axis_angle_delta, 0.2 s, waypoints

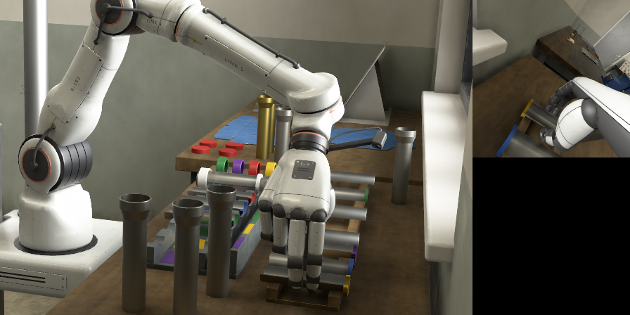R 620 -268 35, 0 0 -100, 0 -100 0, 36, tips 21 36 176, 33 93 178, 9 93 177, -14 59 81, -30 59 73. Camera 750 -1450 495, -20 95 -23, 97 22 5

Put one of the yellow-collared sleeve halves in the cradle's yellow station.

position: 0.0 0.0 0.9; rotation: -0.56 0.27 0.78 0.9; gripper: 2.2; thumb: 0.1 1.5 -0.3; index: -0.1 -0.7 -0.2; middle: 0.0 -0.7 -0.3; ring: 0.0 0.3 -0.2; little: -0.1 0.0 -0.1
